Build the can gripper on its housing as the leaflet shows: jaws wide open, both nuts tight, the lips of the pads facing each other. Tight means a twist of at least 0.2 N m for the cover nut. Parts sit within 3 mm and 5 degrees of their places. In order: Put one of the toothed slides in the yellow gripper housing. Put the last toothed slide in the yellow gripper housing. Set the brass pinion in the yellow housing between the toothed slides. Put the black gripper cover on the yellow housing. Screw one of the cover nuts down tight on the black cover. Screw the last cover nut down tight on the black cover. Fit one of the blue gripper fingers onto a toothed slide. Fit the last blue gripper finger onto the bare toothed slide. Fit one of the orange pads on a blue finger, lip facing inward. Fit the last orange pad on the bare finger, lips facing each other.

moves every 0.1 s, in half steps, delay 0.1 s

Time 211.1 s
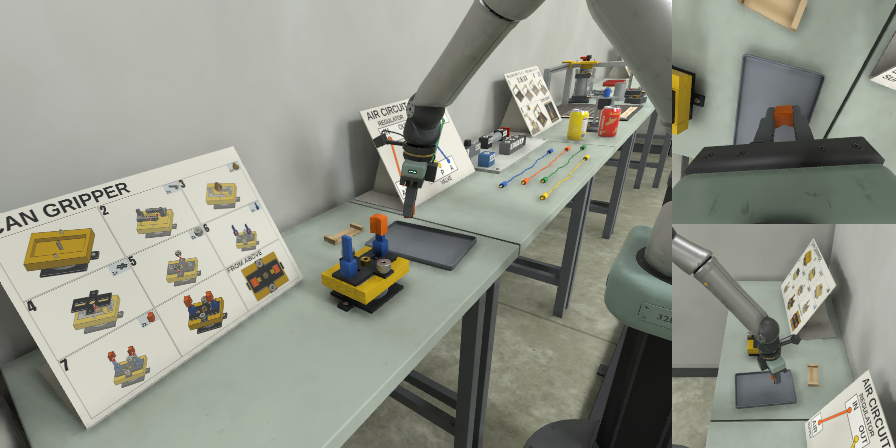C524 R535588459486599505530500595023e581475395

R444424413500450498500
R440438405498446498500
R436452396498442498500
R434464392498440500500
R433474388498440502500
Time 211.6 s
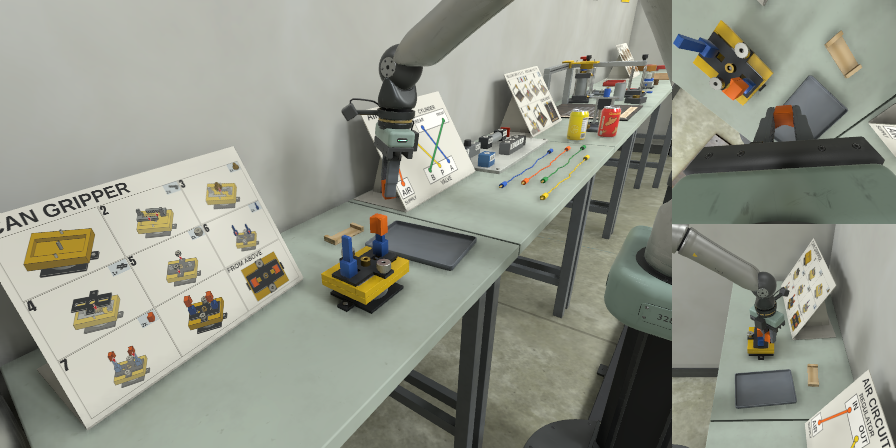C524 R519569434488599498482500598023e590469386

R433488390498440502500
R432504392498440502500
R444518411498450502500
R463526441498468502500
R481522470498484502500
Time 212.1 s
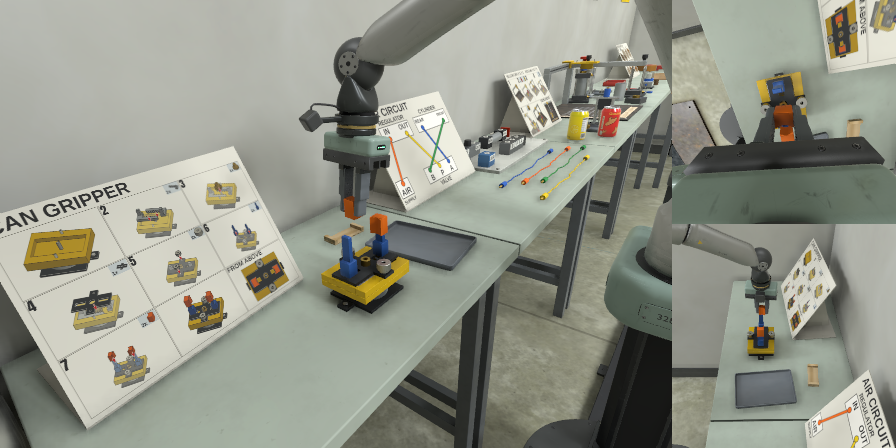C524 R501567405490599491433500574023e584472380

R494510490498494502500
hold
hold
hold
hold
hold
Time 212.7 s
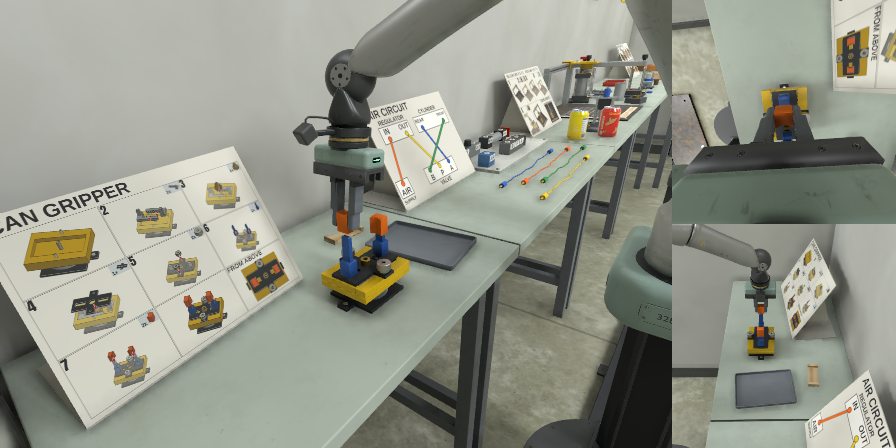C524 R499570401490599489427500569023e582474380

hold
R500506500
R500512500
R500516500500498500500
R500518498
R500524498
R500534500
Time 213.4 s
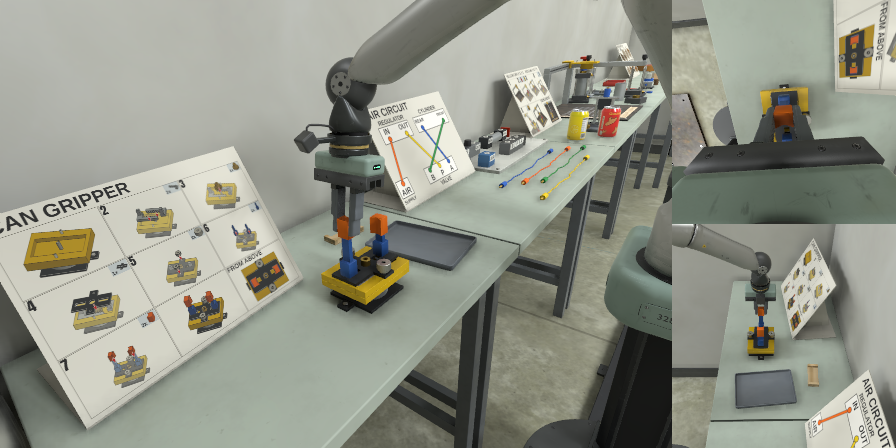C524 R499573401490599489427500568023e581474380

R498536500
R500528500
R500516500
hold
hold
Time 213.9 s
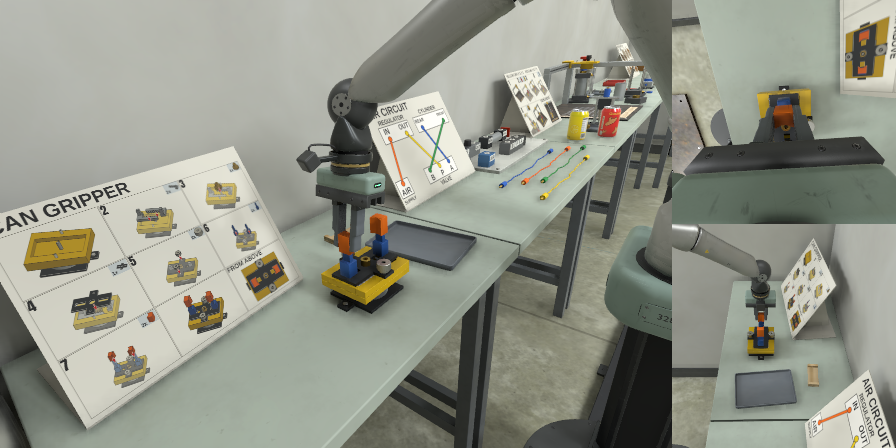C524 R499580401489599489427500568024e578477380

R500504500502500500540
R500504500502500500540
R500502500500500500531
hold
R500492500
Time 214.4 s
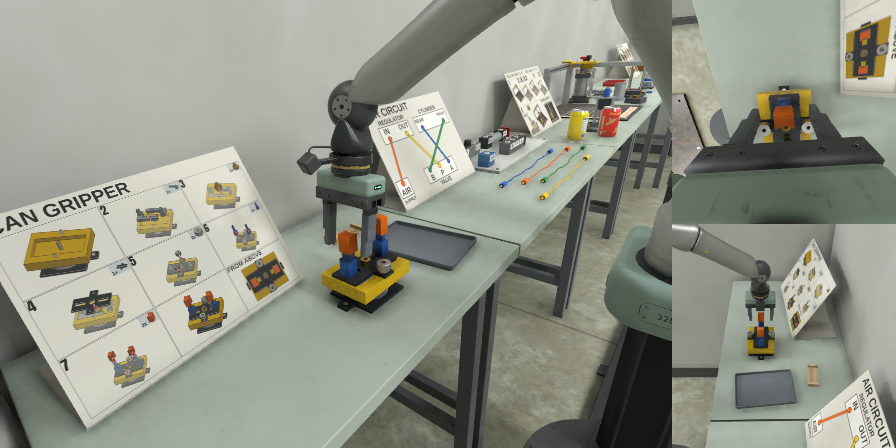C524 R499580401489599489427500568070e578477380

R498478500
R502456500
R510434498
R532426497
R562430495
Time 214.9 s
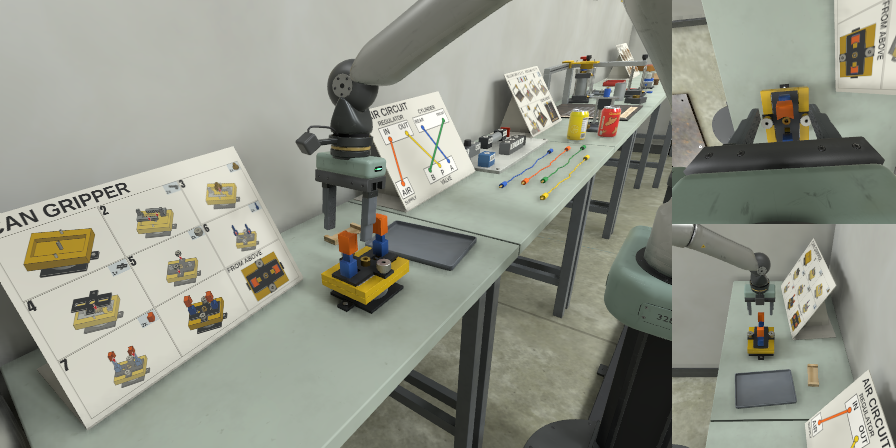C524 R500571401489599489427500568070e583473379

R586438496
R596442494
R586452494
R564468495
R538482497
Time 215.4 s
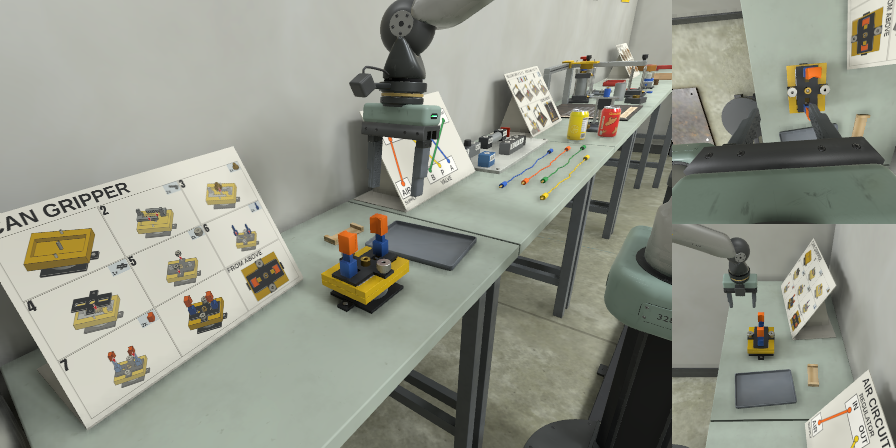C524 R522554400489599489427499568070e608461381

hold
R504500500
hold
hold
hold
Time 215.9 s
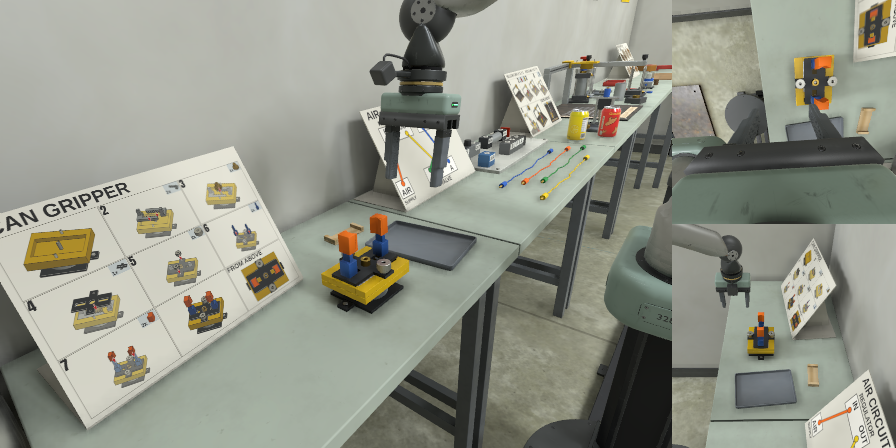C524 R527552399489599489427500568070e613459382

hold
hold
hold
hold
hold
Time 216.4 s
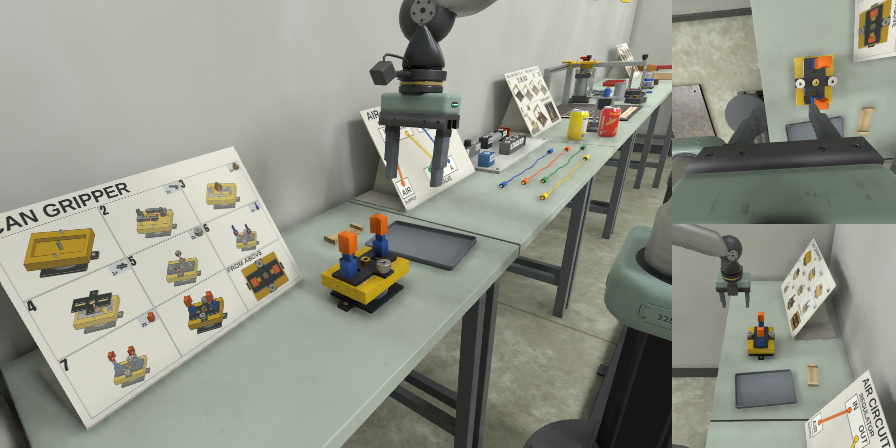C524 R527552399489599489427500568070e613459382

hold
hold
hold
hold
hold
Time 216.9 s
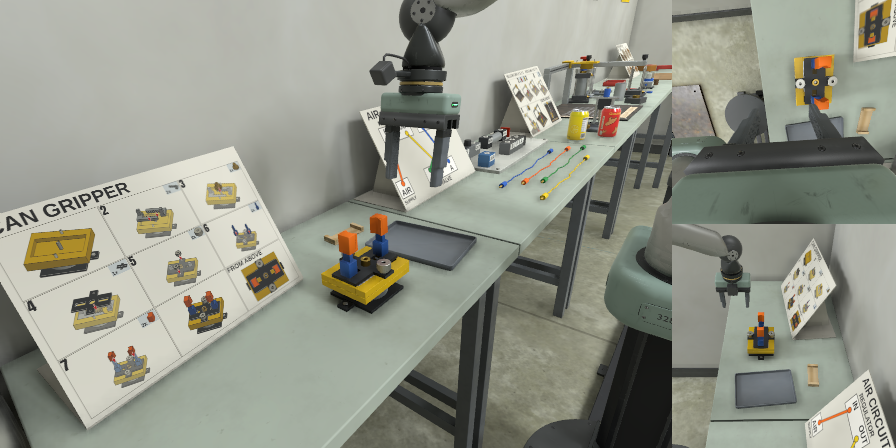C524 R527552399489599489427500568070e613459382

done
